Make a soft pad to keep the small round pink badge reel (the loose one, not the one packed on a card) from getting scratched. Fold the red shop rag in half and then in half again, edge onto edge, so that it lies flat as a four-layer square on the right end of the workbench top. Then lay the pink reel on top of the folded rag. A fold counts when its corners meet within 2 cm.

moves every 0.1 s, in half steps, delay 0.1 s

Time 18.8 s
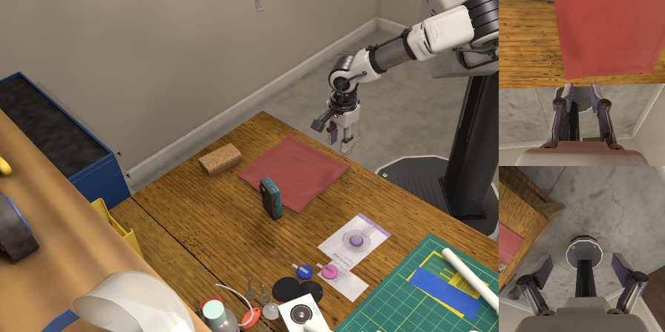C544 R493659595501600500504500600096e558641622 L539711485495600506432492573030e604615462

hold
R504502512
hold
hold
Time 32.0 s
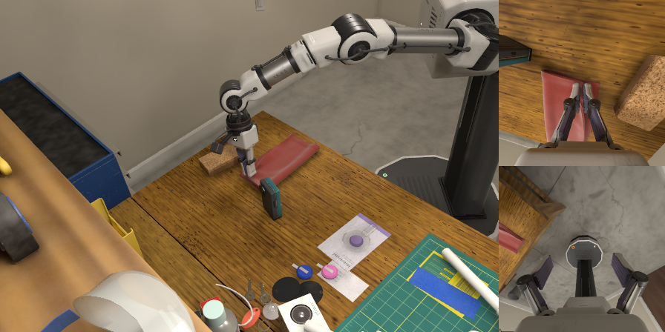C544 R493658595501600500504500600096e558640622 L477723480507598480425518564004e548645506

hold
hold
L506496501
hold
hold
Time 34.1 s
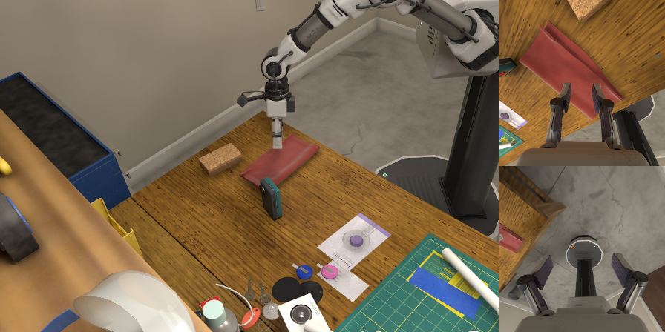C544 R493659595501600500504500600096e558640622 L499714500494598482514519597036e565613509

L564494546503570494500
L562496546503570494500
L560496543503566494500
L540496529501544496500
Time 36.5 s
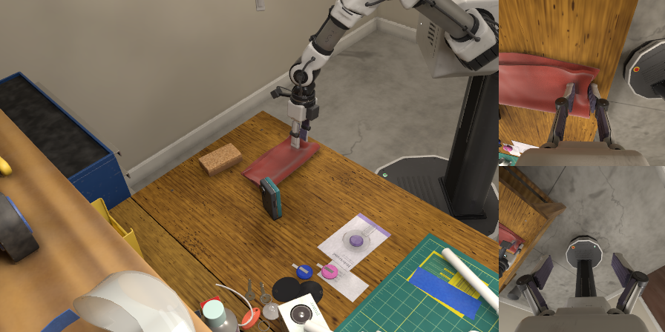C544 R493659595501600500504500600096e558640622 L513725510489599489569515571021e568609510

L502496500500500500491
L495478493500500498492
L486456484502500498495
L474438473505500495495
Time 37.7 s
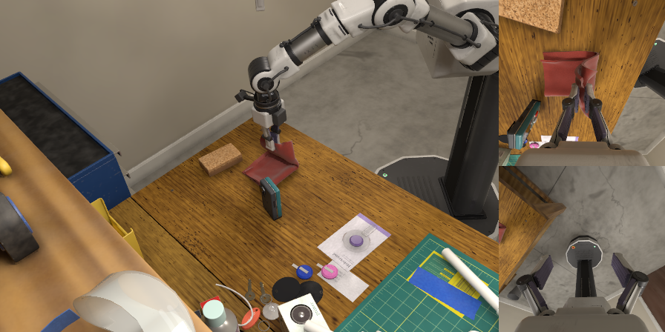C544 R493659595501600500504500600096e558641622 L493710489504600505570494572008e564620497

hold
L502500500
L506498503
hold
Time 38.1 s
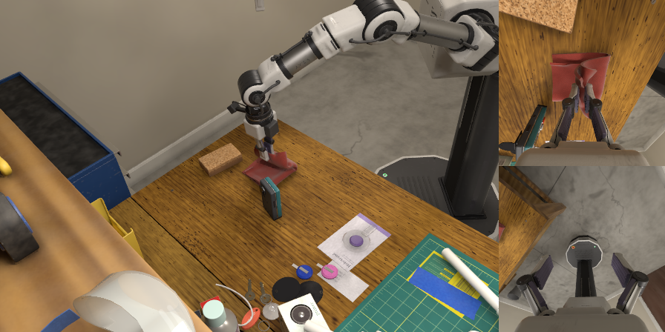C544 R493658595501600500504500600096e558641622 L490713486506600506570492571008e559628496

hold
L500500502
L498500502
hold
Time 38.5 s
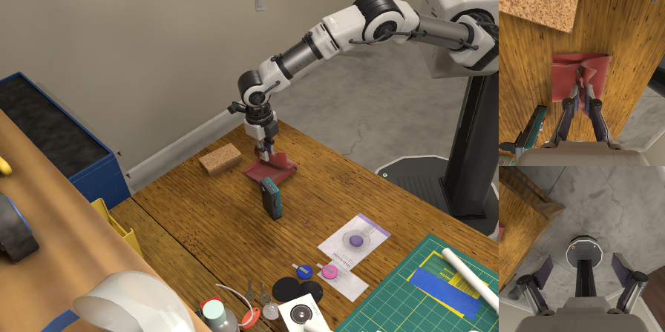C544 R493659595501600500504500600096e558641622 L490714486506600506569492571008e559628496

hold
hold
L491506491
L480518482
L479530480
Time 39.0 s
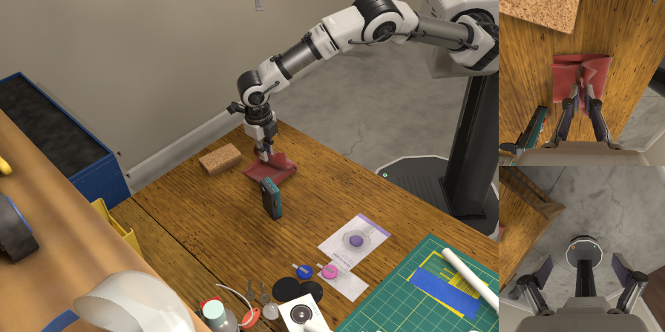C544 R493658595501600500504500600096e558640622 L489714486506600506569492571008e558629497

L486532488
L496522497
hold
hold
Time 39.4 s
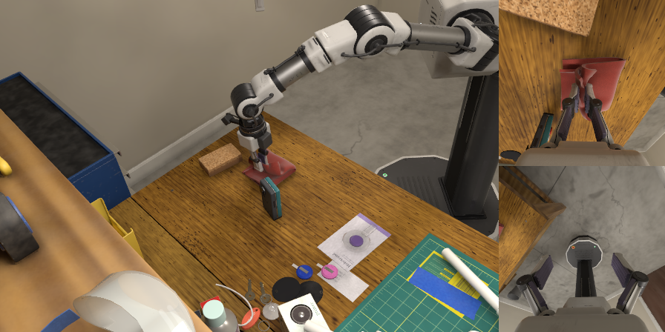C544 R493659595501600500504500600096e558641622 L485720483506600506569491571008e554637497

L504496501
hold
hold
hold
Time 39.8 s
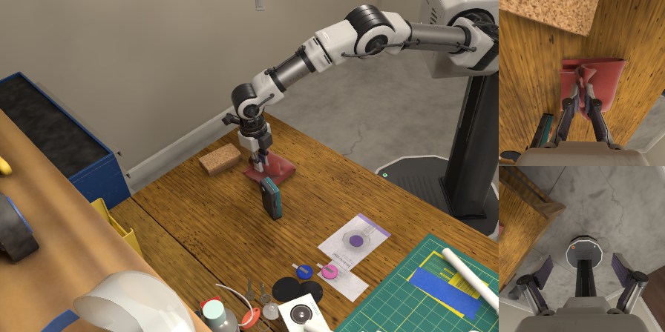C544 R493658595501600500504500600096e558641622 L485720483506600506569492571008e554637496

L506494503
hold
hold
hold
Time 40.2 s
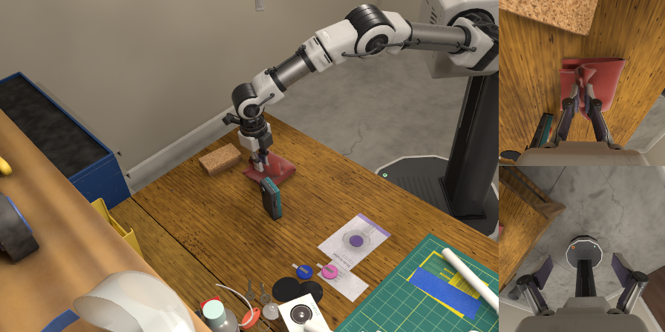C544 R493658595501600500504500600096e558640622 L485720483506600506569492571008e555636496

hold
L502496500500500500540
L500492498500500500540
L497474494500500500540
L499458492500500500529
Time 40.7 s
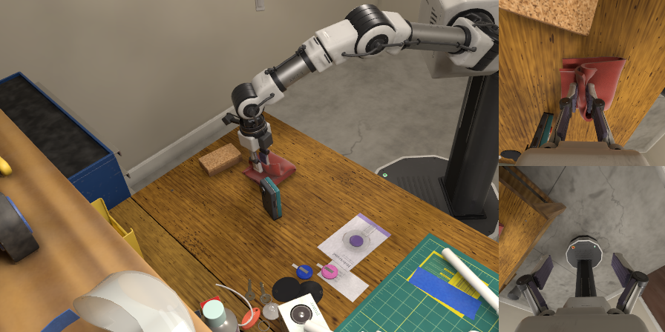C544 R493658595501600500504500600096e558640622 L485720482506600506569492571023e555636496

L524450485
L552462479502500498500
L562494482
L551528487
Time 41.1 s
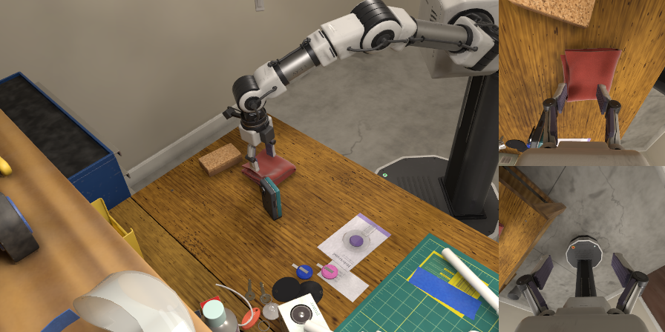C544 R493659595501600500504500600096e558640622 L488712479506600506570491571052e559631493

L529554494
L512558500
L504542501
hold
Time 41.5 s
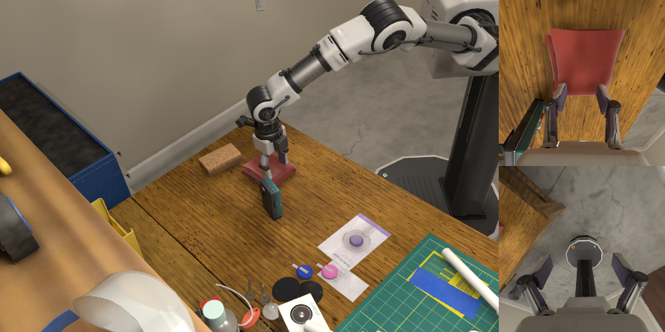C544 R493659595501600500504500600096e558641622 L495720477507600507569490571052e561630489

hold
hold
hold
L504462499
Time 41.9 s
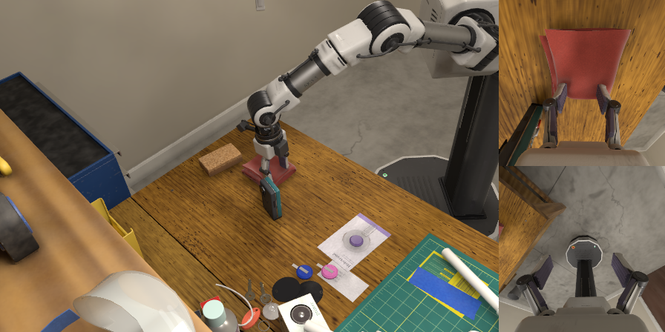C544 R493658595501600500504500600096e558640622 L495722477507600507569491571052e560631489

L513424494500498500500
L543408470500490502500
L576420446499480504500
L597434425499472504500
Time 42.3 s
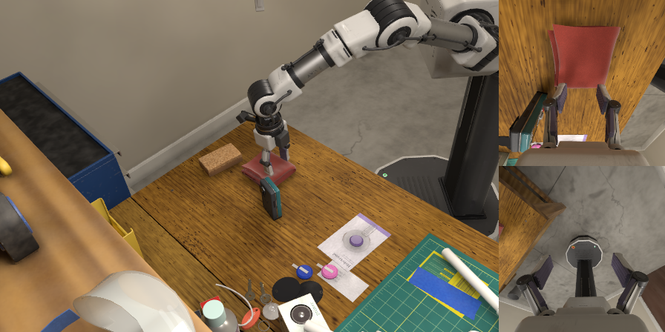C544 R493659595501600500504500600096e558640622 L497712475506600507568491573052e566625487

L602442416499470504500
L601450408498468502500
L594458401496466502500
L578476387496466502500
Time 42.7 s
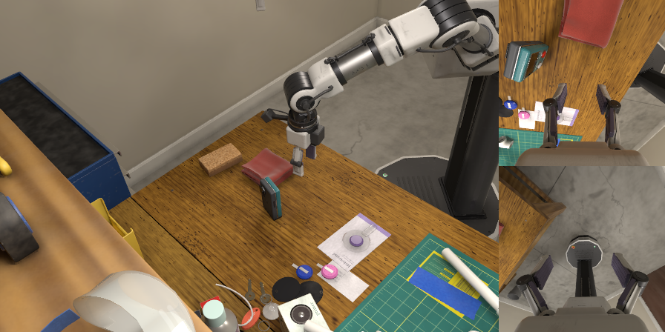C544 R493658595501600500504500600096e558641622 L516701460500600507553494584052e589619467

L560494373497464504500
L533516367497464504500
L511532364494466503500
L491546366494468503500
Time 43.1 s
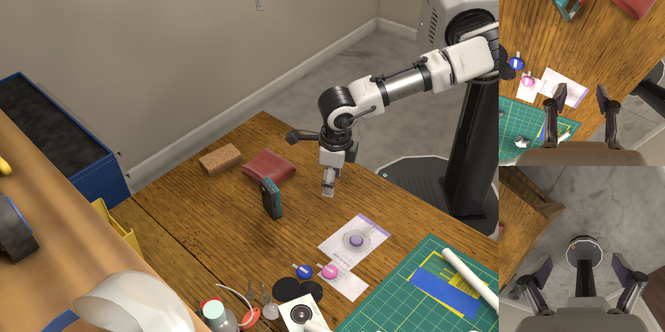C544 R493658595501600500504500600096e558640622 L527699437495600506533496594052e606629452

L481552371494470503500
L478552378495470505500
L479550384495472505500
L483534415493480505500
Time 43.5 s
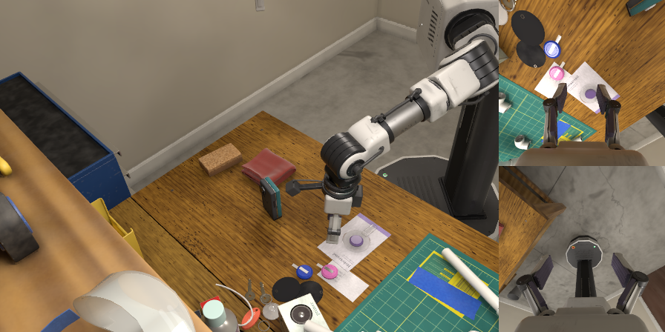C544 R493659595501600500504500600096e558640622 L524709412492600504513497599052e594639452

L491516459
L497500490
hold
hold
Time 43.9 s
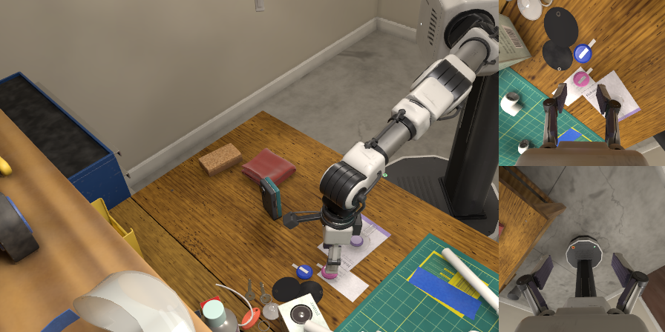C544 R493659594501600500504500600096e557641622 L521713400490600501504499600052e585648454

L502532502
L500564498
L500570498
L500548500
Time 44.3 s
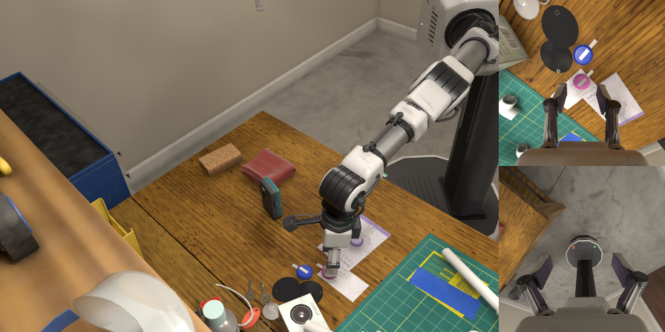C544 R493658595501600500504500600096e558641622 L521719400490600500504500600052e583651454

L502522504
hold
hold
hold
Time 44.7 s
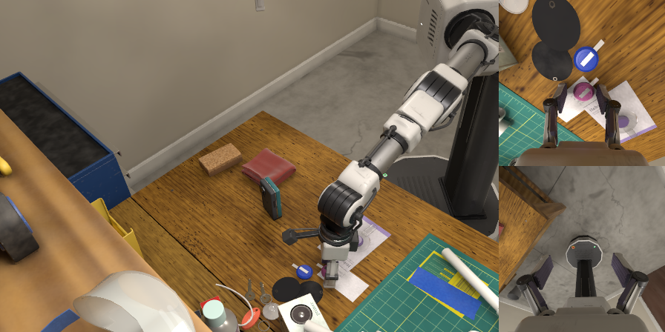C544 R493658595501600500504500600096e558640622 L520726399490600500504500600052e581655454

hold
hold
hold
L507494509
hold
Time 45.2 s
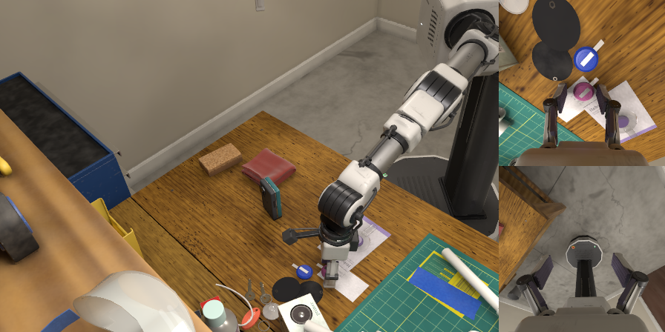C544 R493658595501600500504500600096e558640622 L520726399490600500504500600052e581655454

hold
hold
hold
L505498505500500500460
L507498505500500500460
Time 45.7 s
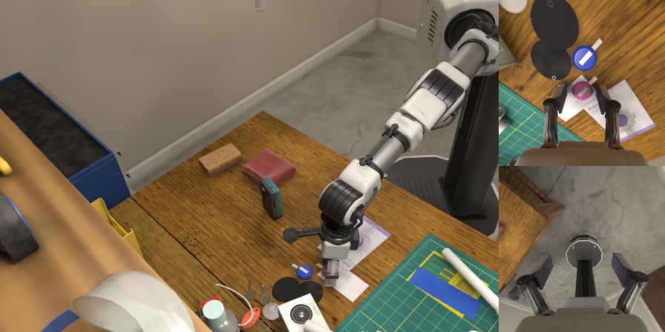C544 R493659595501600500504500600096e558641622 L521726400490600500504500600052e582654454

L507496505500500500460
L504496503500500500464
hold
L503494506
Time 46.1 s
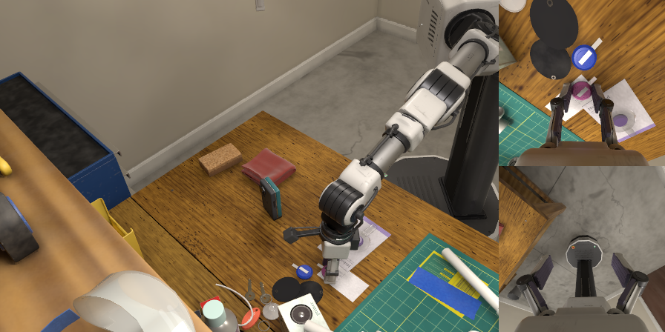C544 R493658595501600500504500600096e558641622 L521726400490600500504500600036e582654454

L505480505
L505462505
L507452505
L507452505
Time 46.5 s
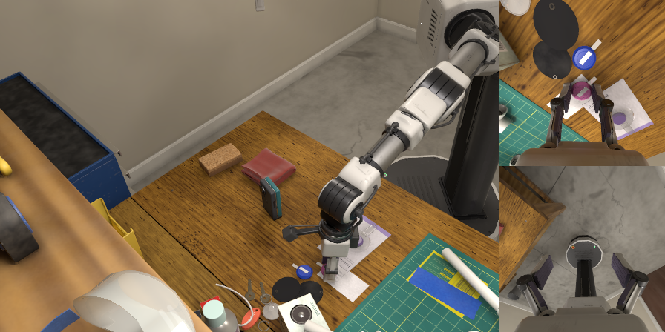C544 R493659595501600500504500600096e558641622 L521723400490600500505500600036e582653454

L505468505
hold
hold
hold
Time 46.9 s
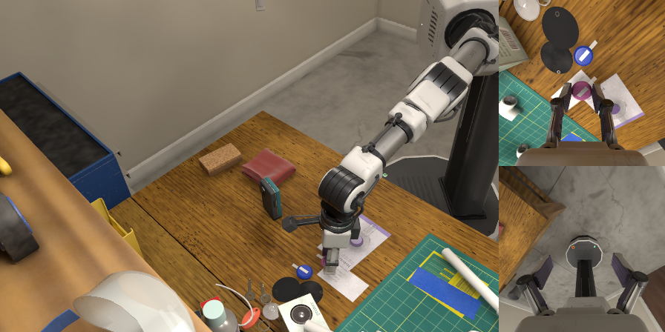C544 R493658595501600500504500600096e557641622 L521717400490600500505500600036e583650454

hold
L506478533
L505464568
L502464609
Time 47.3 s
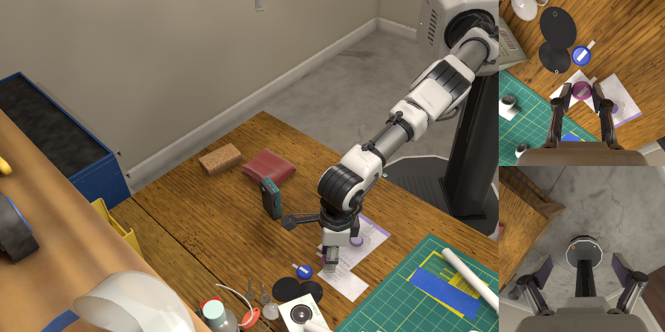C544 R493659594501600500504500600096e558641622 L521715403490600500504500600036e584649454

L505480630
L500494643
L494498642
L484498641
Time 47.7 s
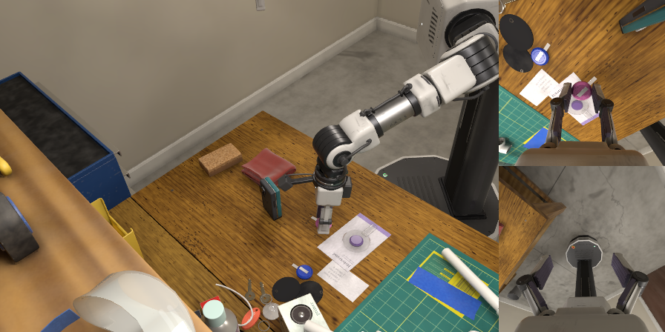C544 R493658595501600500504500600096e557641622 L520712427490599499505502600036e596635452

L475496638
L461496634
L450496629
L435498625
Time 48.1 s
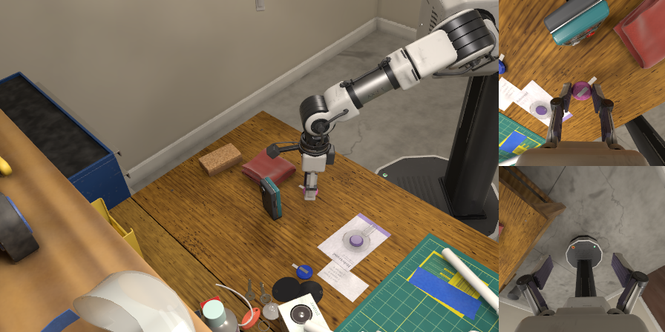C544 R493658595501600500504500600096e558640622 L514711452490600499504501600036e592625460

L427498620
L420498615
L419502609
L433522589
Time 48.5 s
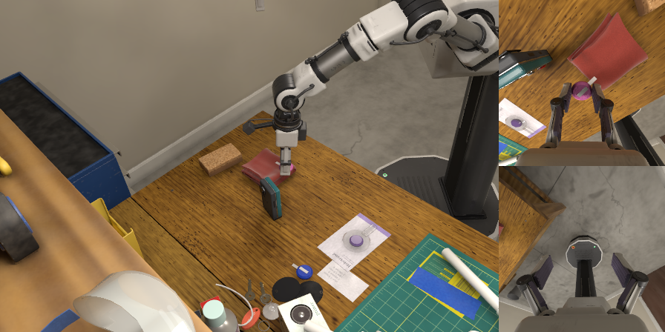C544 R493659595501600500504500600096e558641622 L499711474491600499504501600036e576619480

L452542565
L476550535
L492542513
L501526504
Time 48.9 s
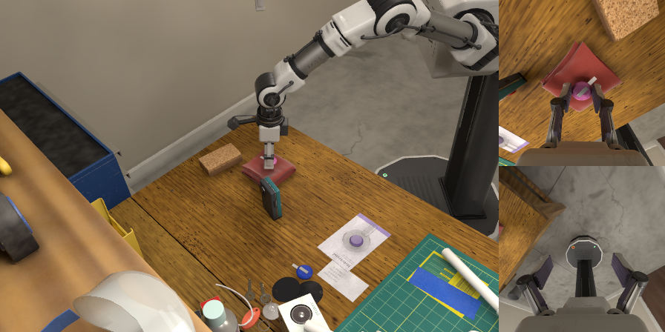C544 R493659595501600500504500600096e558641622 L491718485491600500505501600036e564622493

hold
hold
hold
hold
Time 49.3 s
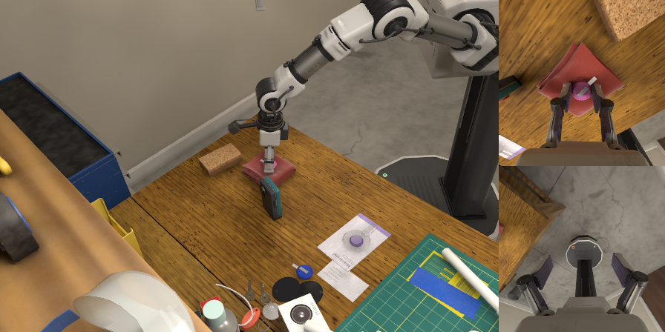C544 R493658595501600500504500600096e558640622 L491721485490600500505500600036e563624493

hold
hold
L502498498
hold
hold
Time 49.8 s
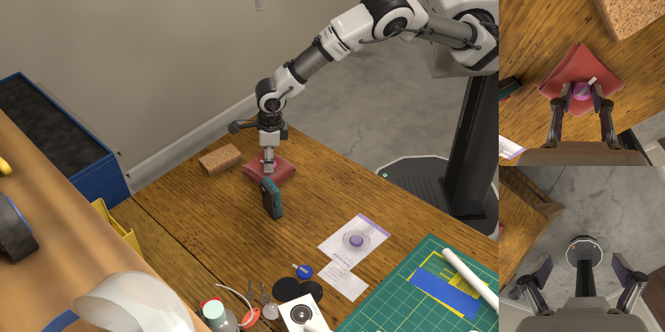C544 R493658595501600500504500600096e558640622 L490721485490600500504500600036e563624493

hold
L504498501500500500518
L504496501
hold
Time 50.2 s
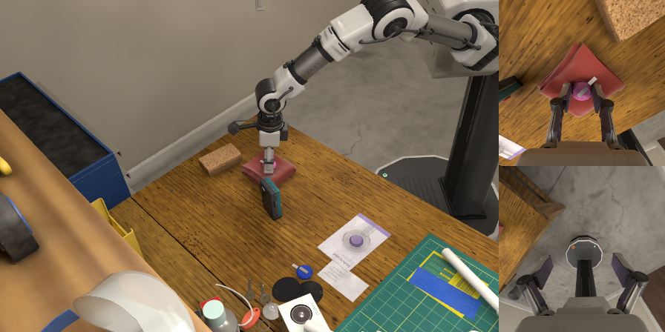C544 R493658595501600500504500600096e558640622 L490721484490600501504500600042e563624493

L502492502
L502470502
L506442503
L523418509
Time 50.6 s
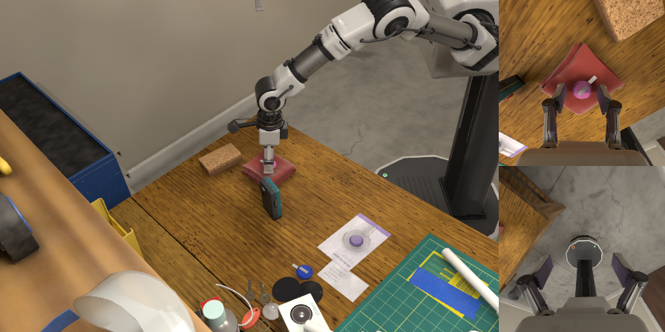C544 R493659595501600500504500600096e558640622 L490718484490600501504500600054e563624493

L542410515
L559406519
L565410522
L548440516
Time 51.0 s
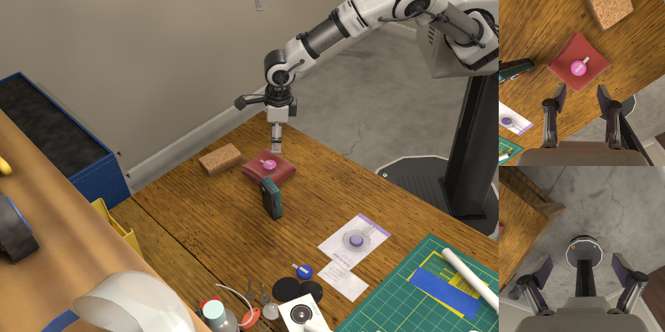C544 R493658595501600500504500600096e558640622 L498701487490599500505500600054e573613492

L523472507
hold
hold
hold
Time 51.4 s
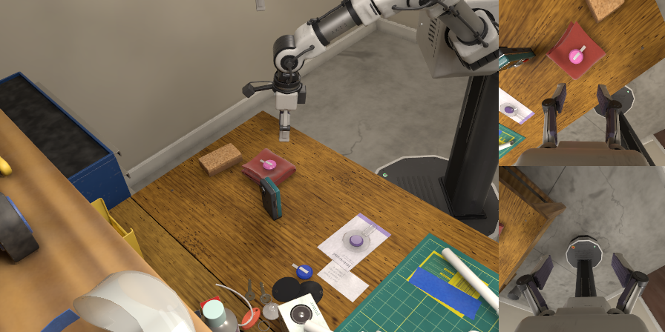C544 R493659595501600500504500600096e558640622 L502696488490600500504500600054e580607491

hold
hold
hold
hold
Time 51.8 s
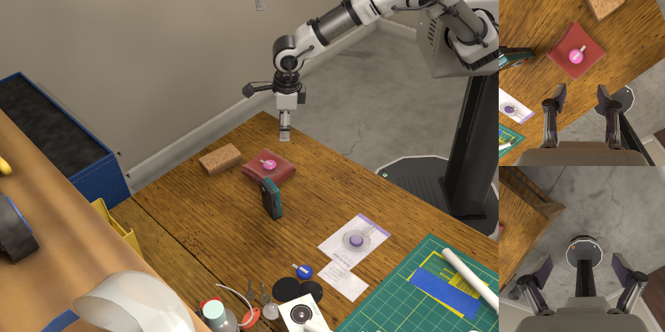C544 R493658595501600500504500600096e558640622 L502696488490600501504500600054e580607491

hold
hold
hold
hold
hold
